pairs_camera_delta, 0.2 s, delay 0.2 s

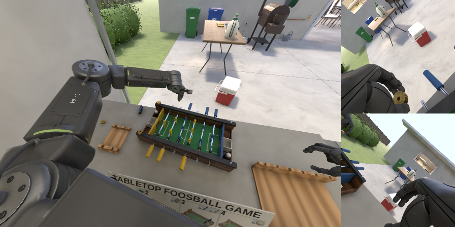R 473 153 379, 1 30 95, 2 -95 30, 38, tips 12 14 105, 20 64 105, 5 65 105, -8 34 56, -18 33 50. L 57 -92 687, 0 66 75, -33 71 -63, 18, tips 13 -25 104, 20 -54 105, 6 -56 105, -8 -36 47, -19 -35 43. Base. Camera 610, 0 -66 -75

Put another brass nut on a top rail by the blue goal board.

R: position x=+0 y=+0 z=+0 rotation rx=+0.0 ry=+0.0 rz=-0.1 grip=-1 thumb thumb_x=+0 thumb_y=+0 thumb_z=+0 index index_x=+0 index_y=+0 index_z=+0 middle middle_x=+0 middle_y=-1 middle_z=+0 ring ring_x=+0 ring_y=+0 ring_z=-1 little little_x=+0 little_y=+0 little_z=+0 | L: position x=+133 y=+37 z=-51 rotation rx=-0.4 ry=+9.7 rz=+10.3 grip=-15 thumb thumb_x=+0 thumb_y=-5 thumb_z=-1 index index_x=+0 index_y=+2 index_z=-1 middle middle_x=+0 middle_y=+3 middle_z=-1 ring ring_x=+0 ring_y=+0 ring_z=+1 little little_x=+1 little_y=+0 little_z=+1 | base forward=+0 left=+0 turn_left=+0.0
